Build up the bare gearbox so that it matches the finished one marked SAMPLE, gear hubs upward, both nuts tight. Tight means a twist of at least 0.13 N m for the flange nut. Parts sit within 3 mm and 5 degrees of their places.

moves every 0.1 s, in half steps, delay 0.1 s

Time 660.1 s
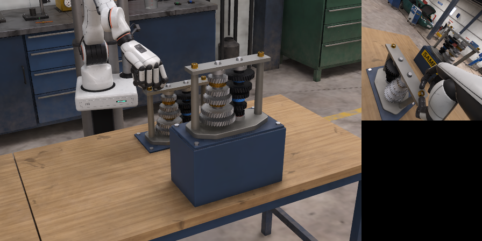C525 R465663664501600500583499444009t519545655i531587657m509563602r486558591l470557582e399580775

Rt503506500i497495500r500499502l500499502
Ri499495500
Ri500495500
Rt500499499i500495500
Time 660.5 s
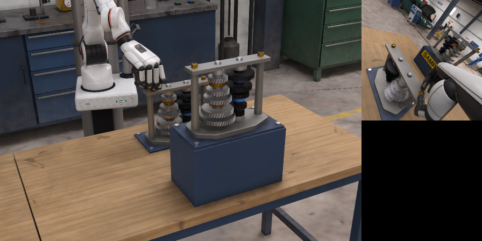C525 R465663664501600500583499444004t524548655i525585657m509561605r486557594l469555585e399580775

Rt500499499i500499499
Rt501506496i501494496m500500498r500501498l501500498
Rt502514494i502489493m500500495r500500496l501501496
Rt502518492i503485492r500500496
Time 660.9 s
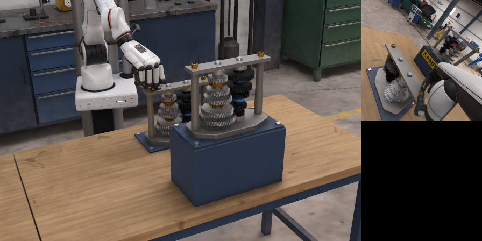C525 R465663664501600500583499444003t524547654i526582656m509562604r486557593l470555583e399580775

Rm500500495r500500496l501501496
Rt502518492i503484492m500500496r500500496l501501497
Rm500500496r500500496l500501497
Rm500500496r500501496l500501497
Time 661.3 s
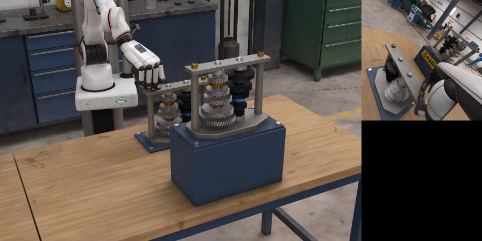C525 R465663664501600500583499444003t524548655i526582656m509562597r486557587l471557578e399580775

Rm500500496r500501496l500501497
Ri503484491m500500496r500501496l500501497
Rm500501496r499501496l500501497
hold
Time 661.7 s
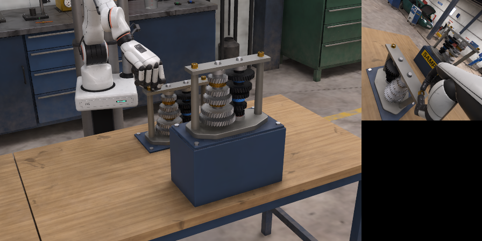C525 R465663664501600500583499444003t524548655i526582657m509562592r486558582l470558574e399580775

Rm500502498r499502498l500501498
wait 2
Rr500502499
hold
R499500501500504500500
R499498501500510500500
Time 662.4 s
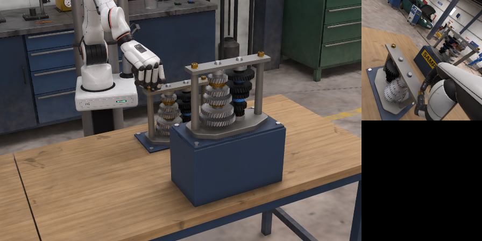C525 R465663664501600500582499443004t524548655i526582657m509564589r486561579l469560572e399580775

R499498501500514500500
R499498501500514500500
R499498501500512500500
R499498501499514499500
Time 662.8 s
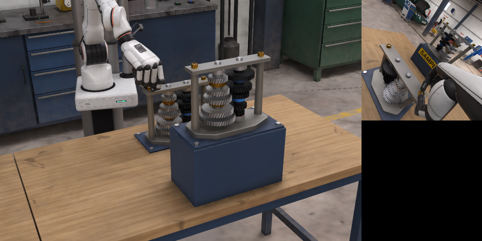C525 R465663664501600501577500436004t523548655i526582657m509564589r486561579l469560572e399580776

R497498503499514499500
R499498501500514500500
R499498501500514500500
R499498501499512501500
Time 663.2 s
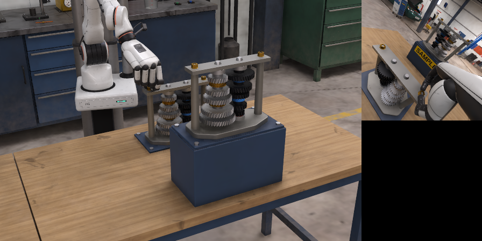C525 R465663664502600500569499428004t523548655i526582657m509564589r486561579l469560572e399579779

R499498501499512501500
R499498501500514500500
R499498501500514500500
R499500501500514500500
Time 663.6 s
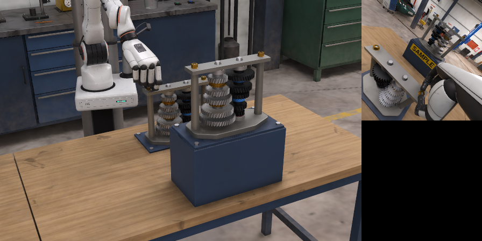C525 R464663664501600500561499421004t523548655i526582657m509564589r486561579l469560572e399578780

R499500501500514500500
R499500501500514500500t504518492
R497500503499514501500
R499500501499512501500
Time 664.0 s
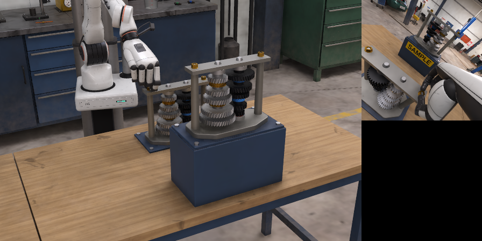C525 R464663664502600500552499415004t523548655i525582657m509564589r486561579l469560572e399578782

R499500501500512500500
R499498501500514500500
R499498501500514500500
R499498501500514500500
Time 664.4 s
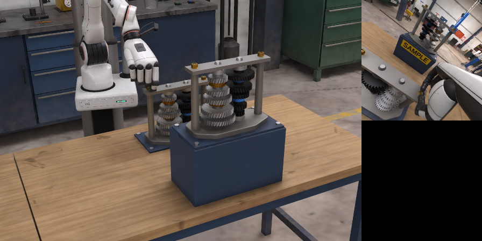C525 R464663665501600500544499410004t523548655i525582657m509564589r486561579l469560572e399578783

R499498501500514500500
R499498501500514500500
R499500501500514500500
R499500501499514501500
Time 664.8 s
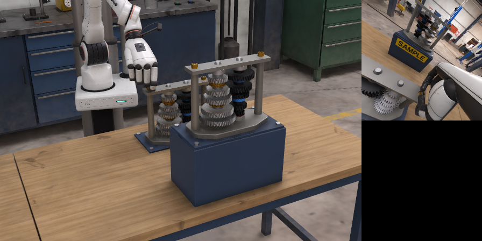C525 R464663665502600500534499406003t522548655i526582656m509564589r486561579l469560572e399578783

R499500501499514501500
R499500501500512500500t506518491
R497500503501512501500
R499500501501514501500
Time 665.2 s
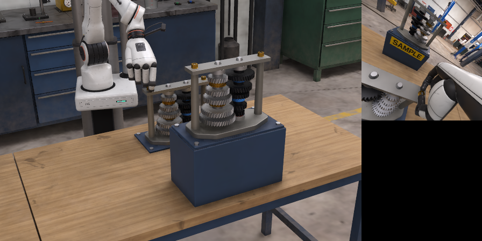C525 R464663665502600499524499403003t523548655i526582656m509564589r486561579l469560572e400578784

R499500501500514500500
R499500501500514500500
R499500501500514500500
R499500501500514500500
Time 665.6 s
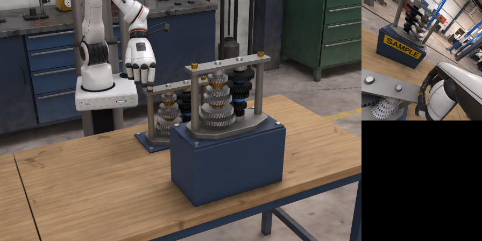C525 R464663665501600499514499401003t522548655i526582656m509564589r486561579l469560572e401578783

R499500501500514500500
R499498501500514500500
R499498501500512500500
R499500501501508501500
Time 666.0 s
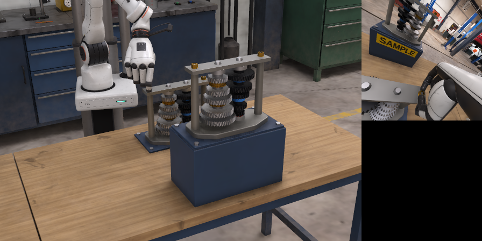C525 R464663665502600499504499400003t522548655i526582656m509564589r486561579l469560572e401578783

R500500503501506501500
R500498503500506500500
hold
R500498503500504500500
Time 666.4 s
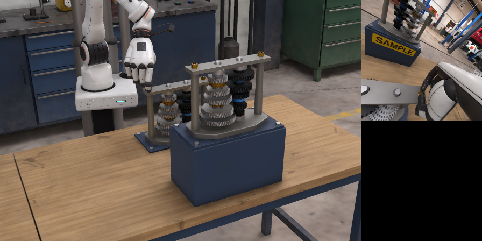C525 R464663665501600499500499400003t522548655i526582656m509564589r486561579l469560572e402578783

R500498503500506500500
R500498503501506501500
R500498503501504501500
R500498503500504500500
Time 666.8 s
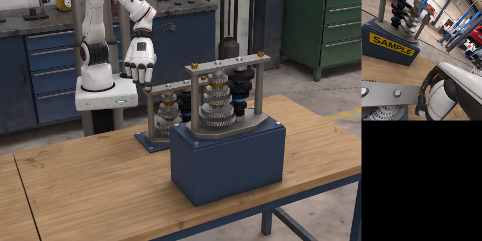C525 R464663665501600499497499400003t522548655i526582656m509564589r486561579l469560572e403578782

R500498503500506500500
R500498503500506500500
R500498503500506500500
R500498503500506500500t507518491
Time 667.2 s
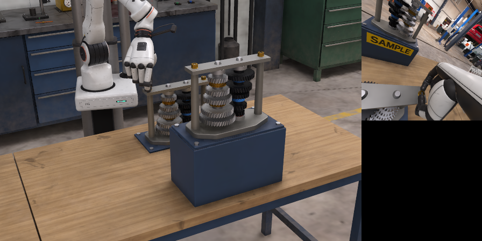C525 R464663665501600499493499400003t522549654i526582656m509564589r486561579l469560572e403579782

hold
R500498503503506500500
R500498503503506500500
R500498503500506500500
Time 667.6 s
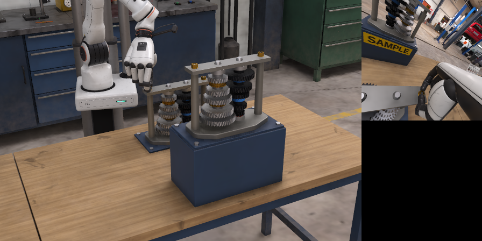C525 R464663665501600499489499401003t523549654i526582656m509564589r486561579l469560572e403579782

R500500503500506500500
hold
R500500503501506501500t507517493
hold
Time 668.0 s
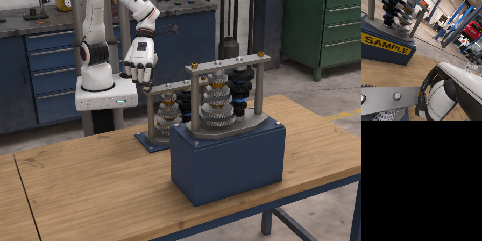C525 R464663665501600498487499401003t523549654i525582657m509564589r486561579l469560572e404579782

R499498501500498500500
hold
hold
hold
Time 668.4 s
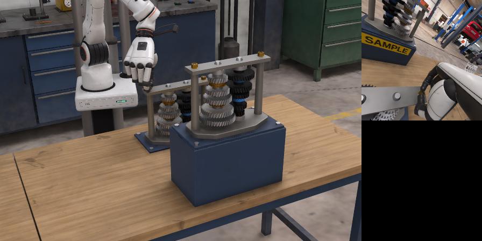C525 R464662665501600498487498401003t525549654i525582657m509564589r486561579l469560572e404579782

hold
Rt503509497i502491496
Rt500500499i500499500
Rt500499500i500501500
R499500501500500500500t500498500i500502500
Rt501498500i500503500
Rt500497500i499503500
R497498500t500491500i499509499m500499506r500498505l501498505
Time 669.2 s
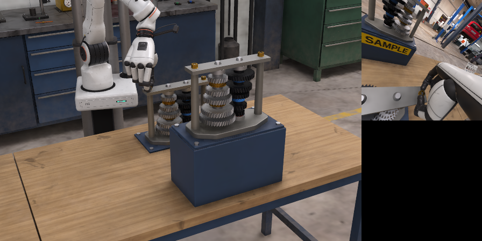C525 R464663665501600498487498401007t524546654i526585657m509564589r486561579l469560572e404579782

Ri499509499m500499508l500498504
Rt500496501m499500508r500497509l501497508
Rm499500508r500499506l500499505
Rm500499507r500500505l500500504
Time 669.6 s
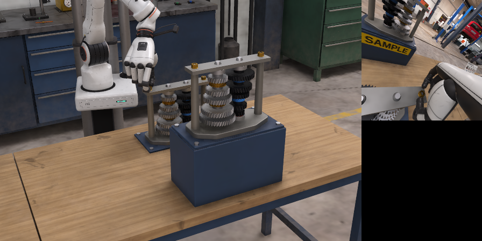C525 R464663665501600498487498401019t524538654i524594656m509563597r486558586l469557577e404579782

Rm500499505r500500503l500500502
Rr500500503l500500502
Rm500500502l501500502
R497496503r500499502l501500502
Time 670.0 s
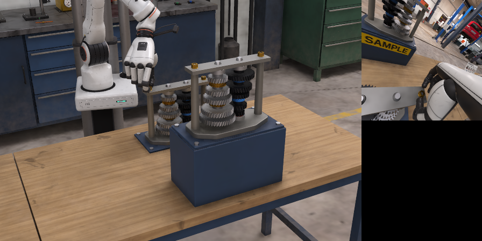C525 R464663665501600498487498401018t524539655i524595656m509562604r486558592l469557582e404579782

R497492503l501499501
R499486501l500499501
R497480500
R497472500
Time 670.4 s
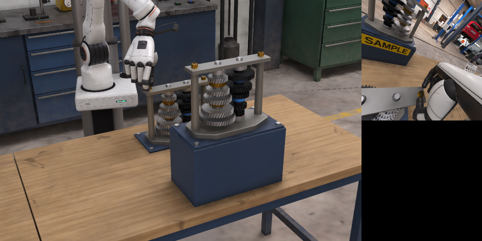C525 R464661665501600498487498401018t524539655i524595656m509562606r486557593l470556584e404579782

R497466500
R497472503
hold
R499496501
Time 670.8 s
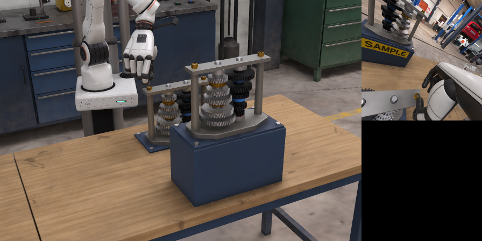C525 R464655665501600498487498401018t524539655i524595656m509562606r486557594l470556584e403578783

hold
hold
R491470510500498500500t499494500i499505500
R484442521500496500500t495489507i497511508
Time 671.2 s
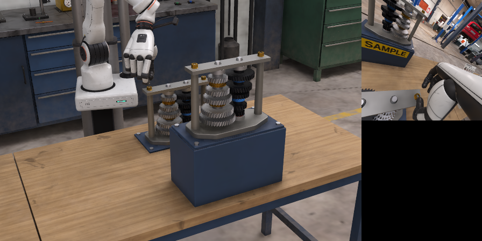C525 R464655665501600499487499401019t524539655i524595656m509562606r486557594l470556584e403579783

R472430531500494500500t495487515i497515518
R461436538500492500500t499487518i499510517
R446450543501492499500t502483513i500513510
R434464548503492500500t501482506i500516504
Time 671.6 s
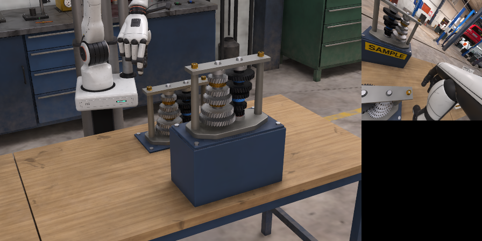C525 R458641672501600498492498400044t521521673i521612675m509562606r486557594l470556584e397577790

R429476550501490501500t501483502i500520502
R428482551501490501500t503484500i500518500
R425486551501490501500t504481500i501512501
R427484550503490503500t499484499i501511499
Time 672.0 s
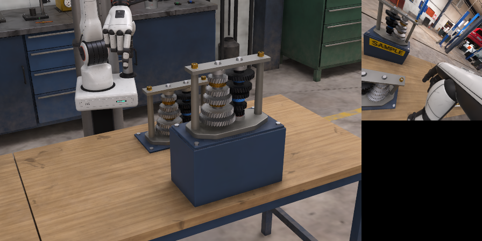C525 R442636683502600498500498400080t524498677i521637678m509562606r486557594l470556584e387576805

R431484548503492503500t497490498i500509498
R435486544501494501500
R443490538501494501500
R451492534
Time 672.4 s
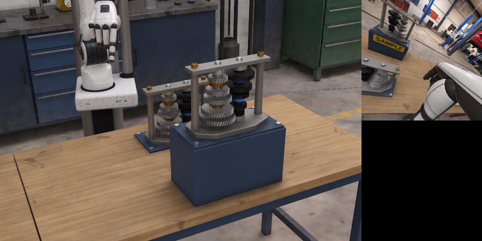C525 R428633693501600498506498400099t522484675i521648676m509562606r486557594l470556584e381578820

R462492525503498503500
R471492517503498503500
R484496510
hold
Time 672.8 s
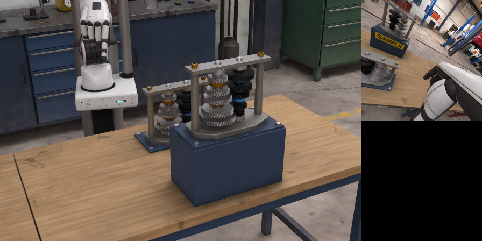C525 R420632698501600499508499400100t522484675i521648676m509562606r486557594l470556584e381580828

hold
hold
hold
hold
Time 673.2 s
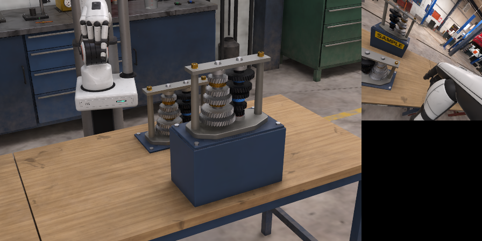C525 R420632698500600500508500400100t522484675i521648676m509562606r486557594l470556584e381580828

hold
R499500499
hold
hold
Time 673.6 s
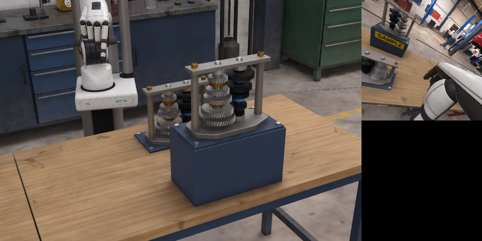C525 R420632698500600500508500400100t522484675i521648676m509562606r486557594l470556584e381580828

hold
hold
hold
hold
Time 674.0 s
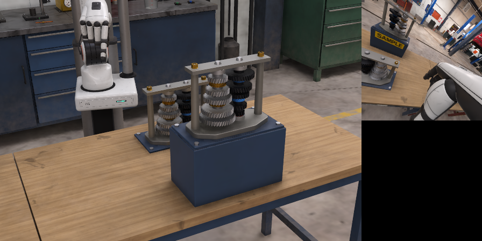C525 R420632698500600500508500400100t522484675i521648676m509562606r486557594l470556584e381580828

done
